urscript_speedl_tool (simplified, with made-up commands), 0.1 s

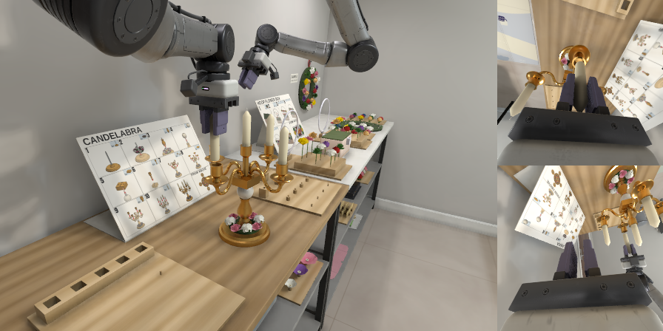R -8 83 1029, -38 82 -42, 74 0 -67, 15. L -72 149 645, 0 100 0, -86 0 51, 20. Base. Camera 473, 1 34 94, 100 -2 0

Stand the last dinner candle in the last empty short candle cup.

right: speedl(in_tool([0.000, 0.000, 0.000, 0.00, 0.00, 0.00]), a=5)
right: rq_move(215)
left: speedl(in_tool([-0.001, 0.000, 0.006, 0.00, 0.00, 0.00]), a=5)
left: rq_move(213)
set_base([0.000, 0.000, 0.00])
